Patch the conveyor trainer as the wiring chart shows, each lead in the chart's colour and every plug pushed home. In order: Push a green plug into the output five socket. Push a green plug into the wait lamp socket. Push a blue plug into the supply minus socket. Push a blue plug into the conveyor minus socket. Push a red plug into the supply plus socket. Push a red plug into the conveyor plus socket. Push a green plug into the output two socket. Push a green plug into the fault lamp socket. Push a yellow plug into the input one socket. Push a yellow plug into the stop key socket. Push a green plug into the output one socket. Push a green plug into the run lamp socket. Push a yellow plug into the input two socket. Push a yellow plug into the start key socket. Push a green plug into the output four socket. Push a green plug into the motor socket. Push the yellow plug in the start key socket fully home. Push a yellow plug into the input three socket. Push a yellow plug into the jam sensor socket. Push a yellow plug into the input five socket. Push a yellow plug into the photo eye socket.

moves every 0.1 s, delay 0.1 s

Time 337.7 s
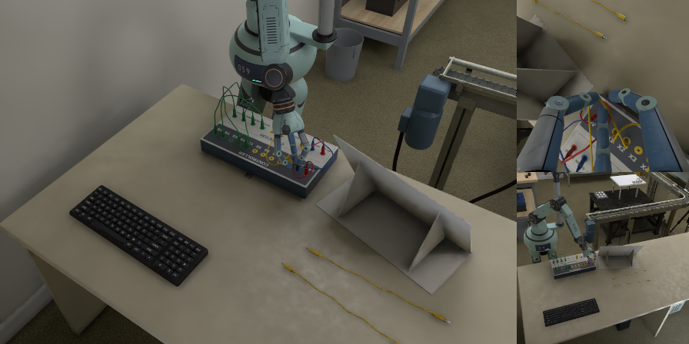C546 R526750501521585451420544542019t500485645i516509647m484510647e507626579

hold
hold
R501494486
hold
hold
Rt500464507
Rm502503500
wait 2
R501494488
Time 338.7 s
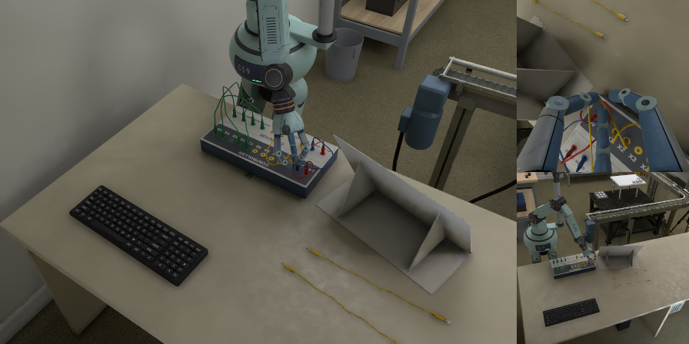C546 R526750501521585451420544542019t500485645i516509647m484509647e507626579

R501494492
R501493498m502503500
R500494503499502499500t500465506
R500495505m501503500
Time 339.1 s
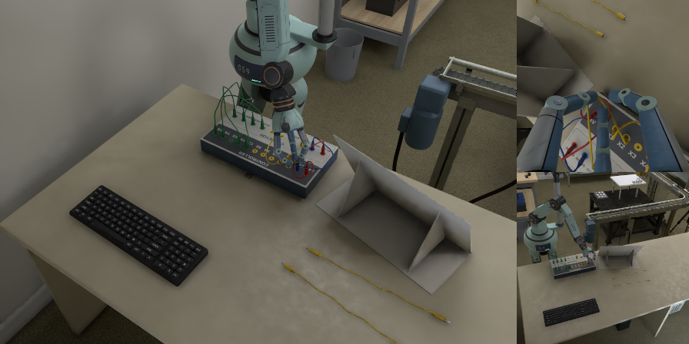C546 R525749503520584450421544542021t500481646i516509647m485509647e507624580

R501495505t500471505
R501496502t500475504
Rt500502500i495497498m505498498
Rt500514495i489494494m511494494
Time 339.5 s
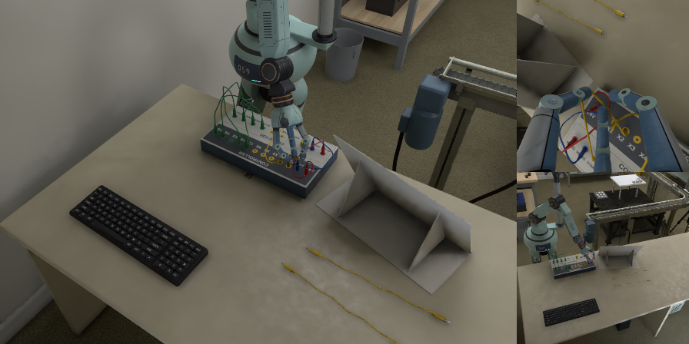C546 R525748506520584450421544542027t500472649i516509647m485509647e506622582

Rt500519493i484491491m516490491
Rt500511496i489494494m512492494
Rt500502500i496498499m504497499
Rt500498501i500501501m500500501
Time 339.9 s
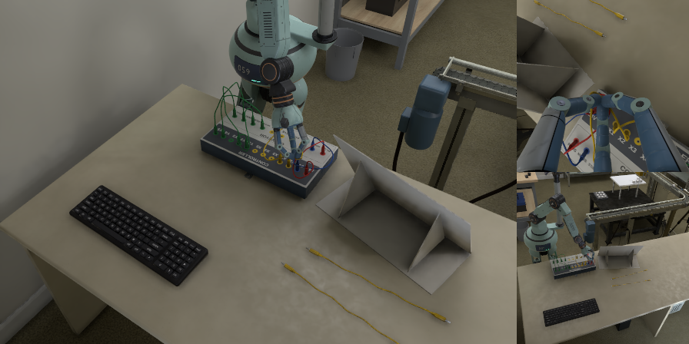C546 R525748505520584449422545543000t500490642i506503641m495503642e506622582

R500500501t500493504i510506505m490506505
Rt500493503i510506504m490507504
hold
R500498501
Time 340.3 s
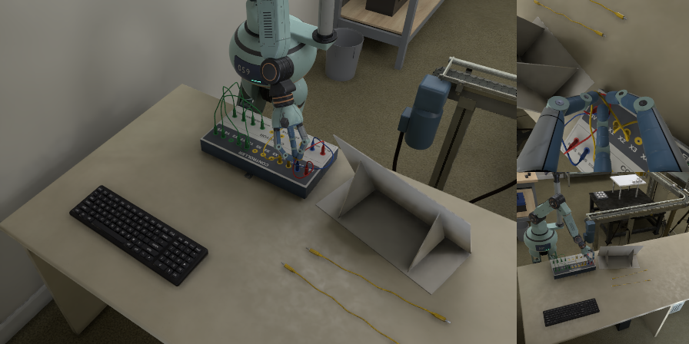C546 R525748506520584449422545543016t500483646i514507646m487508646e506622582

R500496502501500500500
R501495502
R501495502501501500500
R500495503
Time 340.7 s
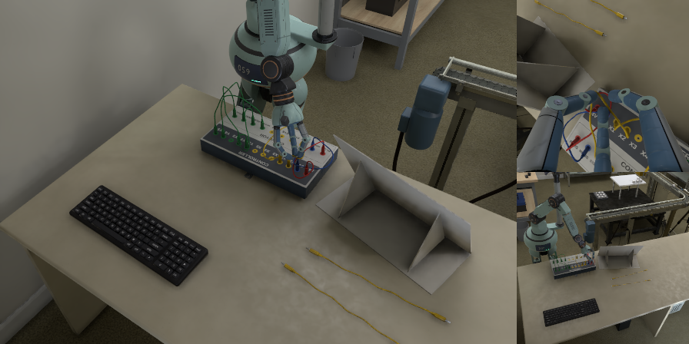C546 R525746506520584450422545543021t500482646i516509646m484509647e506621583

R500494503501500500500
R500494502502500500500
R501495502
R501495502
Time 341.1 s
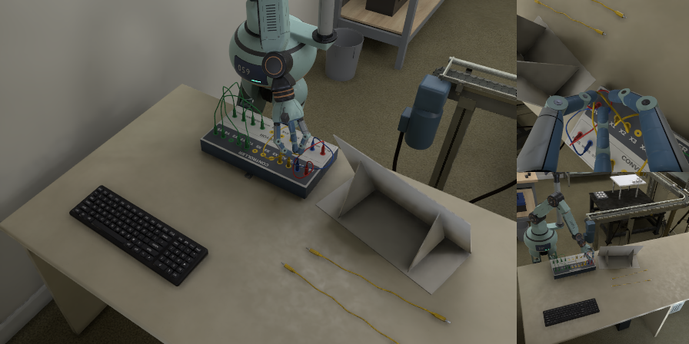C546 R525744507520585452422544545021t500482646i516509646m484509647e506619585

R500495503501500500500
R500495503
R500494502501500500500
R500494502502500500500
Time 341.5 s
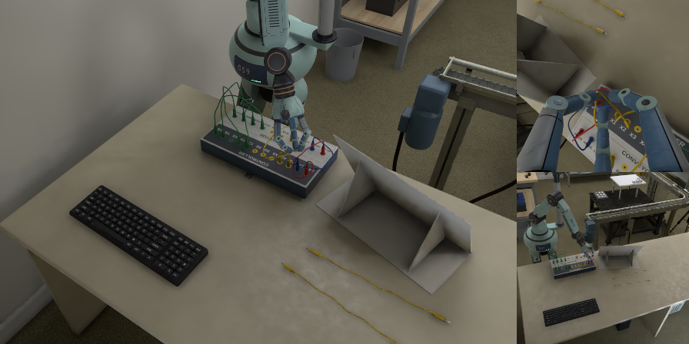C546 R526741509520586453422543545021t500482646i516509646m484509647e506617587

R500495502
R500495502
R501495502501501501500
R501495502
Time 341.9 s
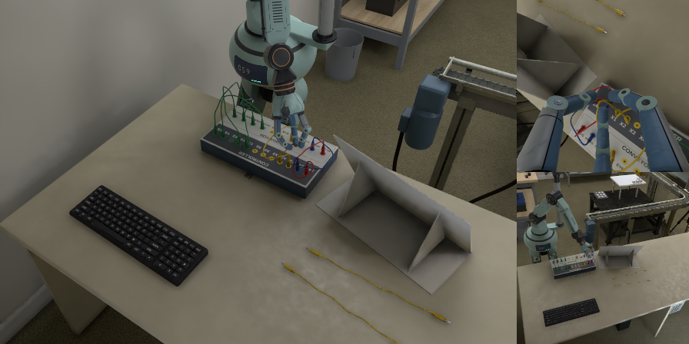C546 R526739510520587454422542546021t500482646i516509646m484509647e506616588

R500495502501500500500
R499495503502500500500
R500494503
R501494502501500500500
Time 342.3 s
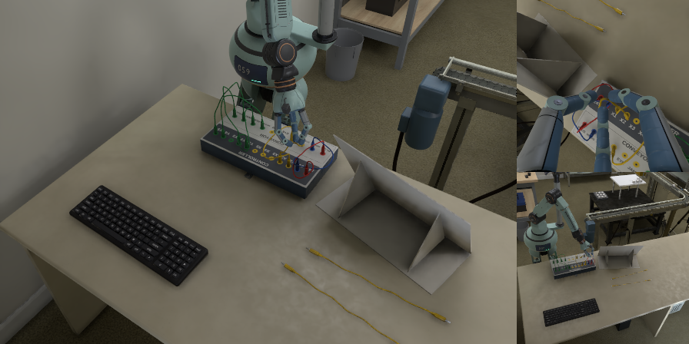C546 R526737511519588456422541548021t500482646i516509646m484509647e507614590

R500495502501500500500
R500495502501500500500
R500495503501500500500
R500495503502500500500
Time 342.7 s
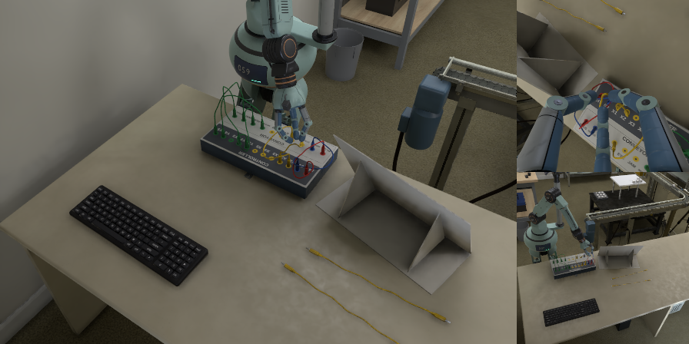C546 R526734512519588457422540548021t500482646i516509646m484509647e507612592

R500495503
R500495502501501500500
R500495502501501500500
R500494502
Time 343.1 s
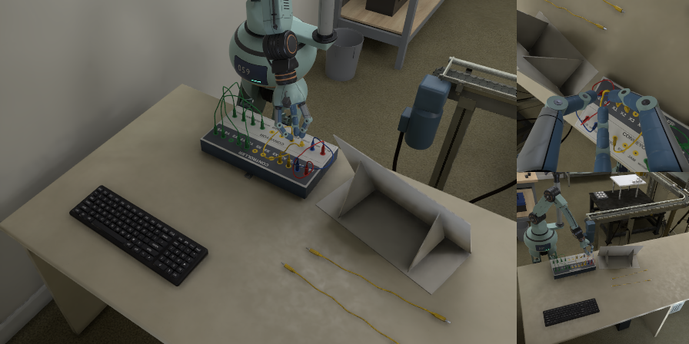C546 R526732513519589459423539550021t500482646i516509646m484509647e507611594

R500495502501500500500
R500495503502500500500
R500495502
R500495502501500501500
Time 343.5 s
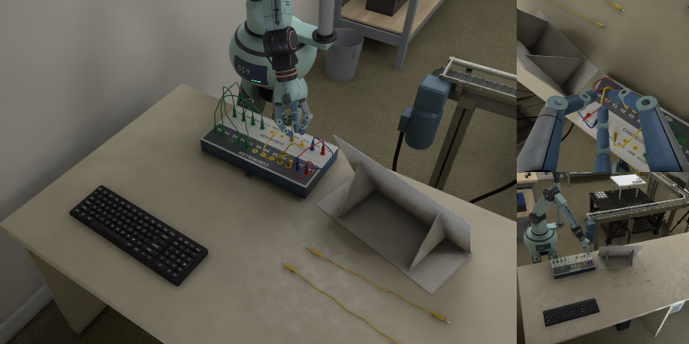C546 R526730514518590460423538550021t500482646i516509646m484509647e506610595

R500496502
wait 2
R500500500
hold
R501499502500499500500t500498500i502502500m498501500
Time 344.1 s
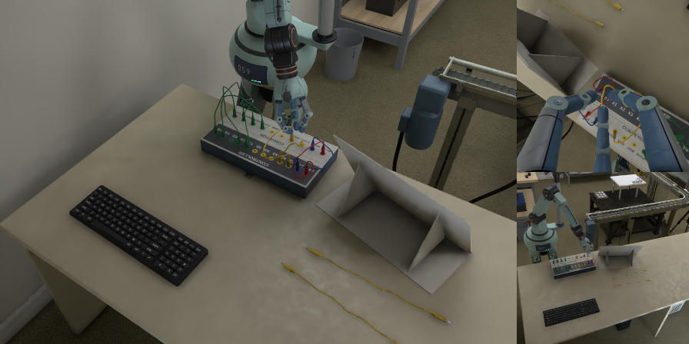C546 R526729515518590461422537551021t500482646i516509646m484509647e507609597

R502497506499496500500
R503496510498493500500
R504495513498491500500
R504495513497490500500
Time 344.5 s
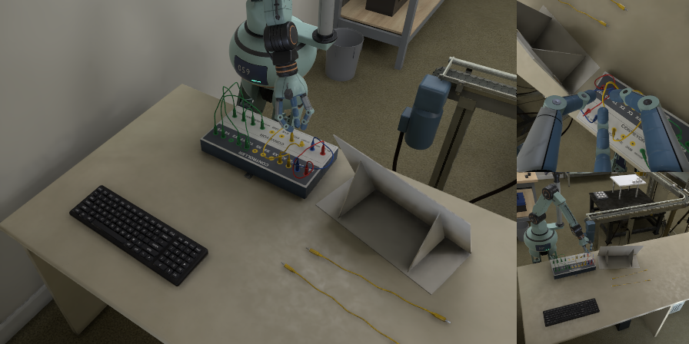C546 R527728517520590460420538546025t500480646i518510646m482510647e506607598

R504496513496490500500
R503497512496489500500
R503498512496489501500
R503498511496490501500
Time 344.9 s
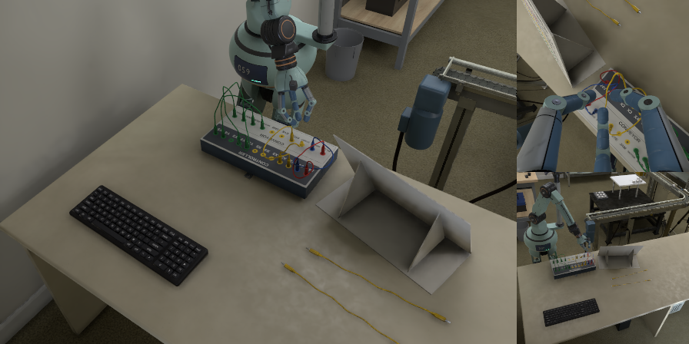C546 R529726523526588459413540531025t500480646i518511646m482510647e505605602

R503500511496490502500
R503502510495490503500
R503503510495490503500
R503504509495490503500
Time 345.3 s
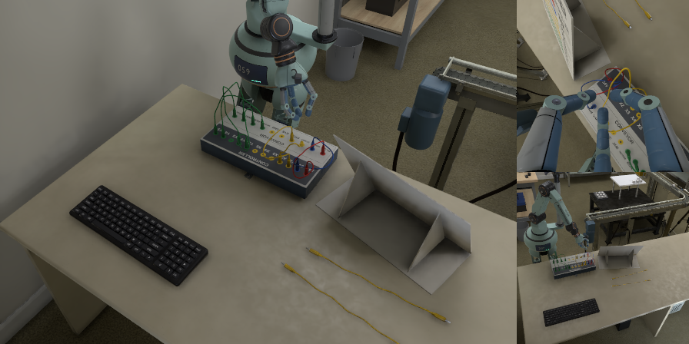C546 R530726527529586457409538515025t500480646i518511646m482511647e505603605

R502505509495490504500
R502506509496491504500
R503506508496491505500
R503507508496491506500
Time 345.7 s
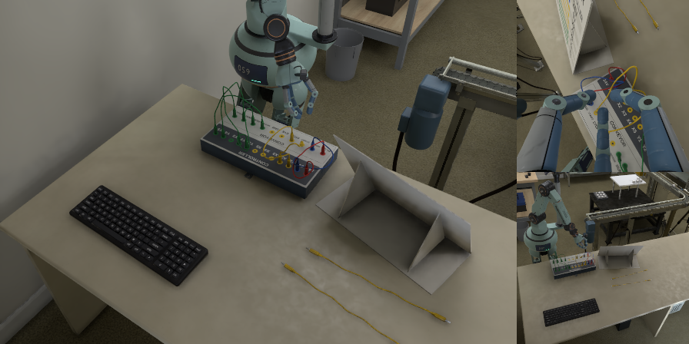C546 R532728532531584456406533497025t500480646i518511646m482511647e505603605

R502507507495490506500
R502507507495490506500
R502508507496490507500
R503508507496490508500
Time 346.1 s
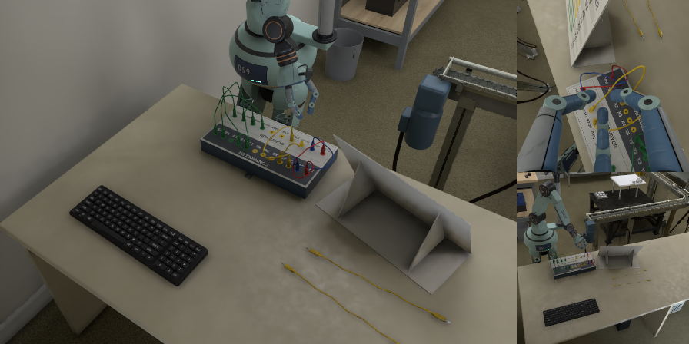C546 R533731535529584454404523482025t500480646i518511646m482510647e506604604

R503509507497490509500
R502509506498488511500
R502508505500485514500
R502507505501481516500
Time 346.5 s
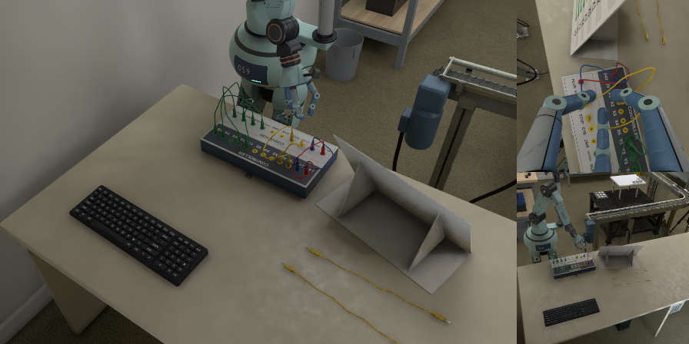C546 R533735537525586455406510468025t500480646i518511646m482510647e508604603

R503506505502479517500
R502505503501481516500
R501504502501486511500
R501504502501491507500
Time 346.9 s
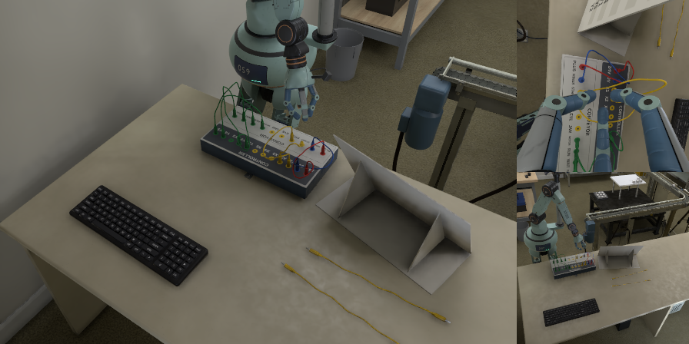C546 R534738539515591462419490442025t500480646i518511646m482510647e511605603

R501503502502492505500
R501502501502492505500
R501502501502492505500
R501503502503489507500
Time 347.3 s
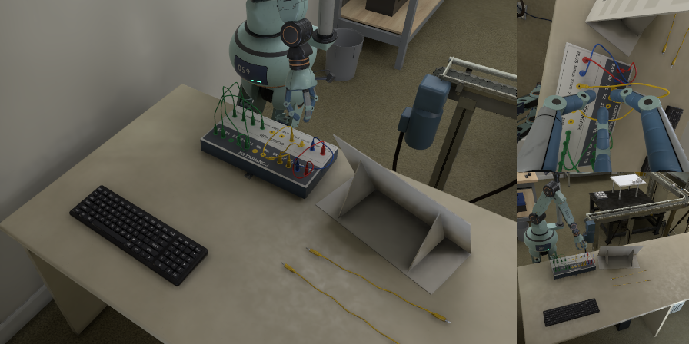C546 R534739540511593466430483431025t500480646i518511646m482511647e513606601

R501505504504483511500
R502508505505478514500
R503509504506477514500
R503510506506479513500
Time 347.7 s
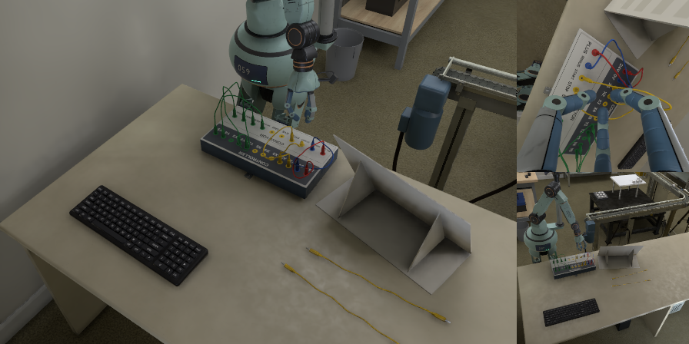C546 R535742542502596473454477414025t500480646i518511646m482511647e517608599

R503511507505484510500
R503513508504490506500
R502512507
R502509506
